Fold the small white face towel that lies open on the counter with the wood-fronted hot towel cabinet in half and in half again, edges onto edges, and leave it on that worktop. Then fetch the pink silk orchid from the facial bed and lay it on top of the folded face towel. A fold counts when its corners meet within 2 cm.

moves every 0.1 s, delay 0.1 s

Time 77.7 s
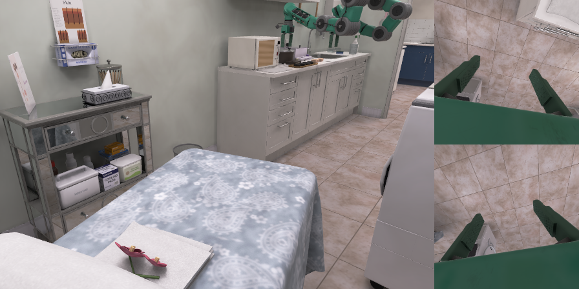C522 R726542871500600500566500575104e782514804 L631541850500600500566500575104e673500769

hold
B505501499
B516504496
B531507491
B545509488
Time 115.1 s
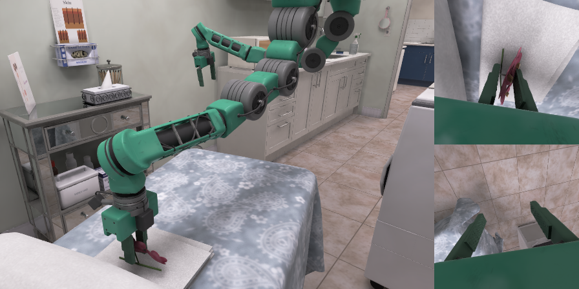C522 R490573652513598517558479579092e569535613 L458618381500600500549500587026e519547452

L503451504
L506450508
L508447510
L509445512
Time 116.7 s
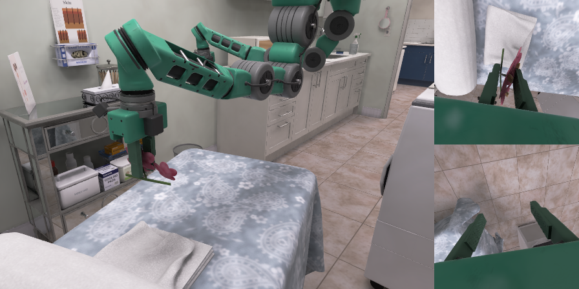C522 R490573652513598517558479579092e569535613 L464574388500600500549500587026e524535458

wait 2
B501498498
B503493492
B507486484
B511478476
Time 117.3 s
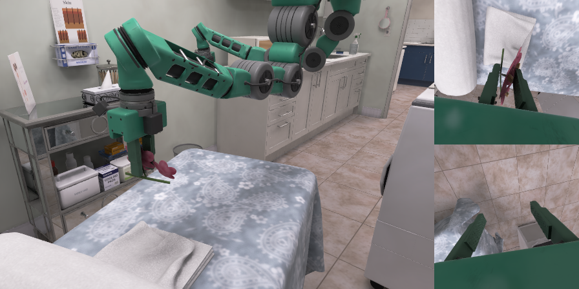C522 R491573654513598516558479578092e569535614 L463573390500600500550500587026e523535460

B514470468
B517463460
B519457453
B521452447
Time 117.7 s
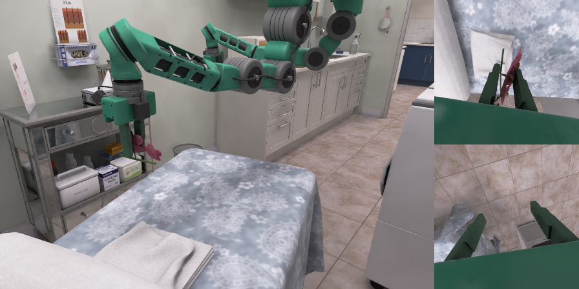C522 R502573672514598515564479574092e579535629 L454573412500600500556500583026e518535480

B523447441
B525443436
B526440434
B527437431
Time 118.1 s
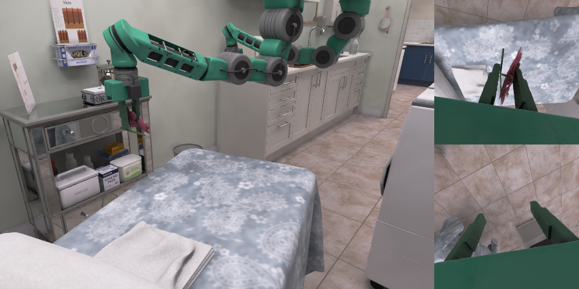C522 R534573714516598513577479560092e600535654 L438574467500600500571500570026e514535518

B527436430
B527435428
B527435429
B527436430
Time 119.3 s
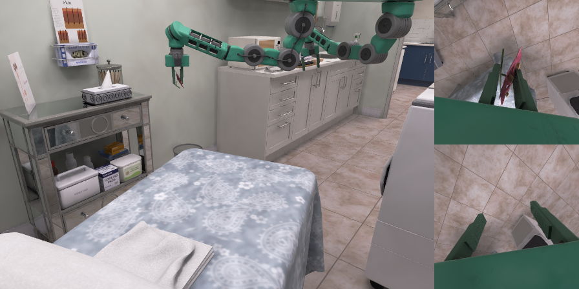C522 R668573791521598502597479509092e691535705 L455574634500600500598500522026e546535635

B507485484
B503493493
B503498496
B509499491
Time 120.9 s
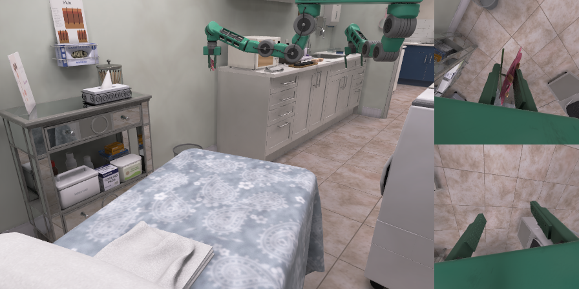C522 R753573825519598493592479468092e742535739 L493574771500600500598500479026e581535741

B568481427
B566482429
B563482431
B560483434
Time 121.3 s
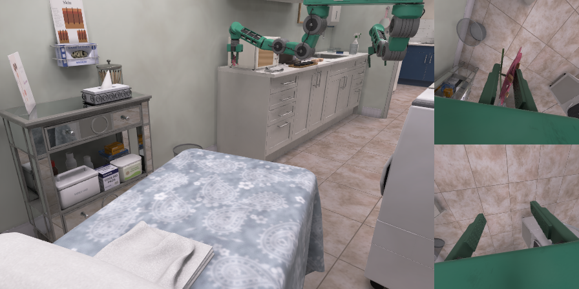C522 R805573830517598489582479446092e769535749 L540574843500600500589500455026e612535786

B556485439
B550487446
B544489452
B538490459
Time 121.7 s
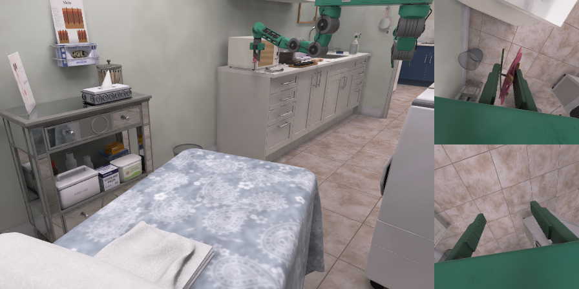C522 R843573825515598486570479432092e793535752 L586574888500600500579500439026e646535819

B532492466
B524495474
B516497482
B508498491
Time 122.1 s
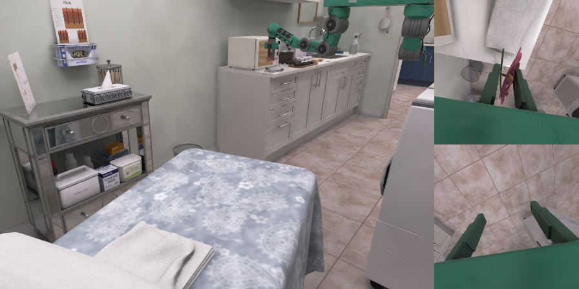C522 R863573820513598484563479425092e807535752 L613574907500600500573500432026e667535834

hold
hold
hold
hold
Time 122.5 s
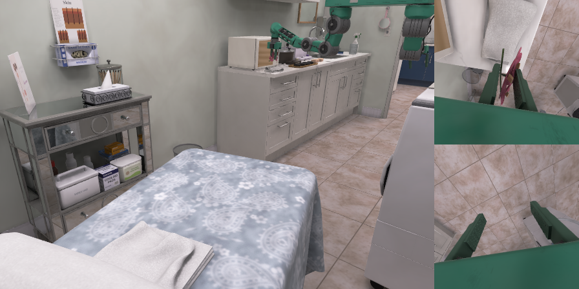C522 R867573818513598484561479424092e808535752 L619574911500600500571500430026e671535836

hold
hold
hold
L506510515
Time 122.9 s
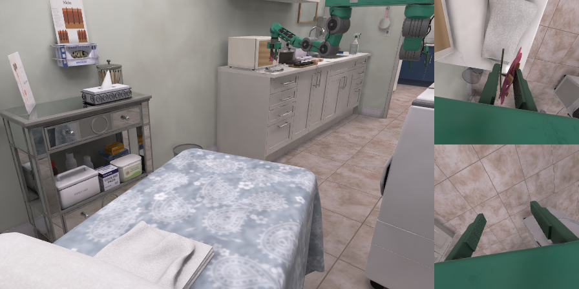C522 R867573818513598484561479424092e808535752 L619574911500600500571500430026e670535836

L512521530
L516528537
L514527534
L510524524
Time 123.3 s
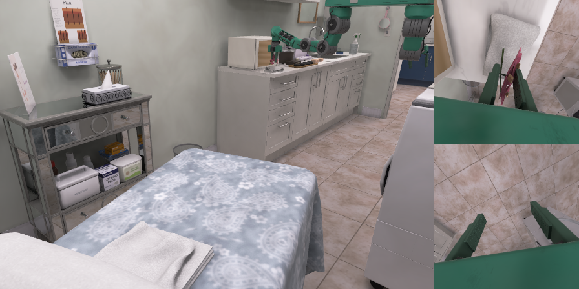C522 R867573818513598484561479424092e808535752 L623580921500600499571499430026e671536841

L506520515
L503517507
L501516502500500500516
hold
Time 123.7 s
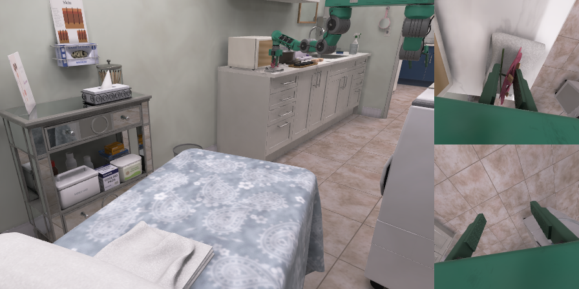C522 R867573818513598484561479424092e808535752 L626590928500600500571500430026e671538845

L500501501500500500532
L500497501
L500497500500500500540
L500497499500500500540
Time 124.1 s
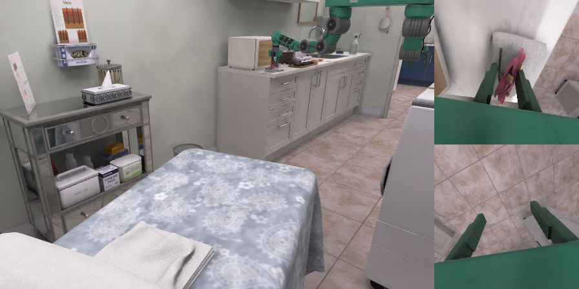C522 R867573818513598484561479424092e808535752 L626591928500600500571500430038e671539846

L500497500500500500539
hold
hold
hold
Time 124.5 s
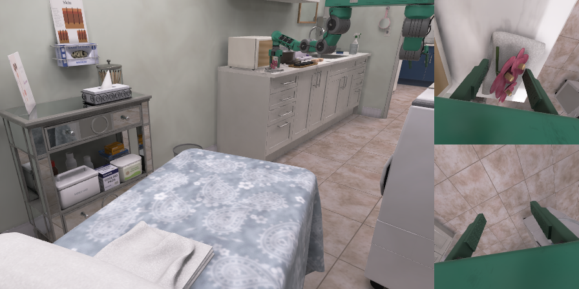C522 R867573818513598484561479424092e808535752 L626590928500600500571500430074e671538846

hold
hold
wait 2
L500485500
L500469499
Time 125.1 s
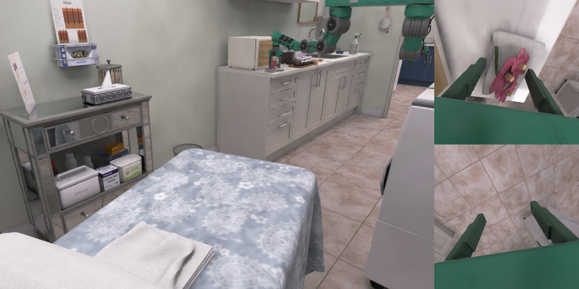C522 R867573818513598484561479424092e808535752 L626590928500600500571500430082e671538846

L499459499501501501500
L501462494
L507465482
L511471469
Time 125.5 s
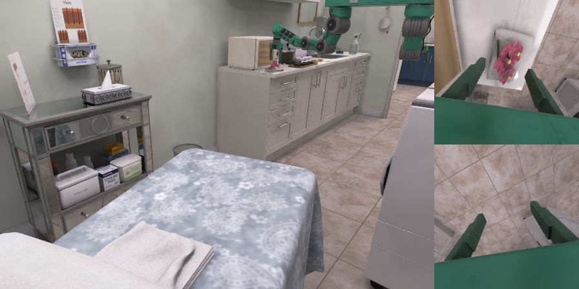C522 R867573818513598484561479424092e808535752 L626574926499600501571501429082e671533845

L515480457
L517488454
Re500501500 L512495468e513498474
L505498487e505495490
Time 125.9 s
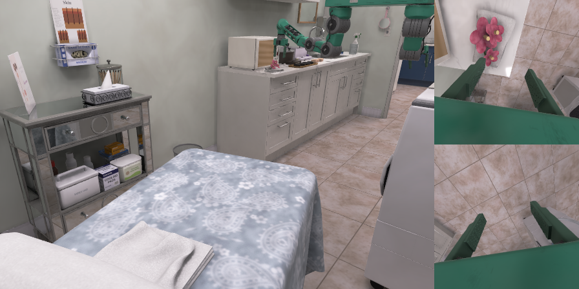C522 R867573818513598483561479424092e809535752 L632566910499600502571502429082e676535834

hold
hold
hold
hold
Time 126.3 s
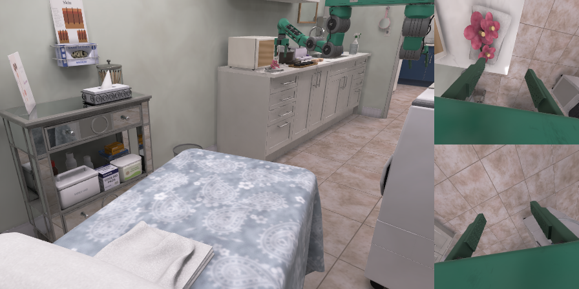C522 R867573818513598484561479424092e809535752 L633566909500600501571501429082e678534831

hold
L500501500
L500502499
hold
hold
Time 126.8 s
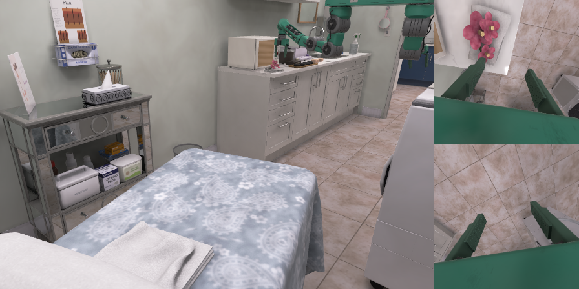C522 R867573818513598484561479424092e809535752 L633566908500600500571501429082e678534831

hold
hold
hold
hold
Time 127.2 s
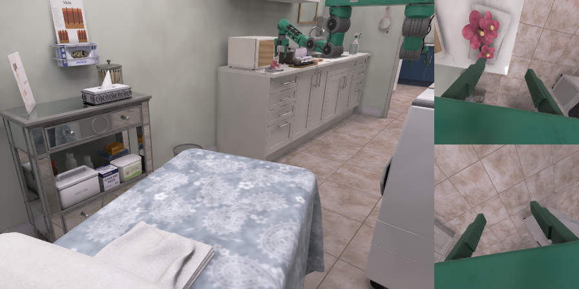C522 R867573818513598484561479424092e809535752 L633567908500600500571501429082e678534831

hold
hold
hold
hold
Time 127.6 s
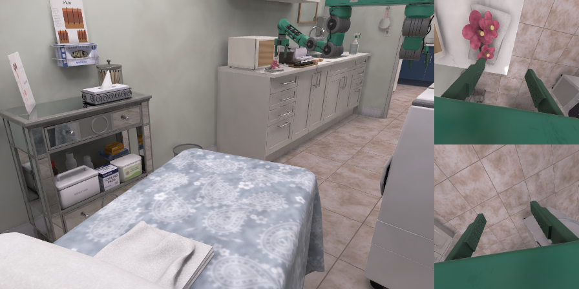C522 R867573818513598484561479424092e809535752 L633567908500600500571501429082e678534831

done
